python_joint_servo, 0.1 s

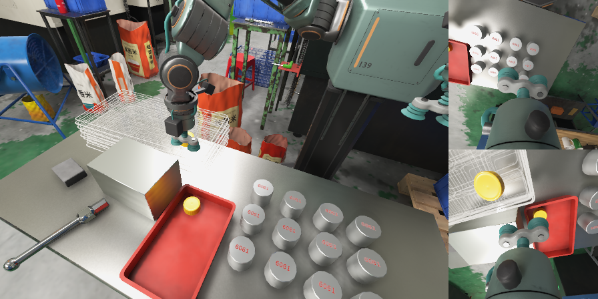R joints 125 36 26 79 54 -34 -53, 590 -446 175, 1 -1 -100, 0 100 -1, 40. L joints 143 -8 46 81 43 -59 4, 529 -20 352, 0 0 -100, 0 100 0, 40. Torso joints 688. Camera 908 -220 524, -68 -26 -69, -40 92 4
right.servo_j([2.185, 0.636, 0.457, 1.372, 0.942, -0.590, -0.918])
right.gripper.move(0.040)
left.servo_j([2.490, -0.148, 0.805, 1.413, 0.758, -1.027, 0.066])
left.gripper.move(0.040)
torso.move(0.688)

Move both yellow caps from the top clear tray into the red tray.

right.servo_j([2.271, 0.738, 0.388, 1.465, 0.953, -0.548, -0.974])
